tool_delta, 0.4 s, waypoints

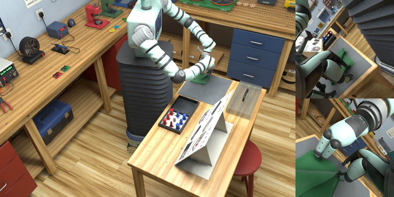R 361 1297 1579, 0 100 0, 51 0 86, 15, tips 13 20 104, 13 59 106, 5 36 62. L 300 1297 1614, 0 100 0, 51 0 86, 16, tips 13 -19 105, 12 -59 105, 5 -36 62. Base. Camera 1320, -4 69 72, 100 6 0

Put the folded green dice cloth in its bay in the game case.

R501512477500500500501t500500500i500501500m500500501 L501517482500500499499t500500500i500500500m500500500 B500500500
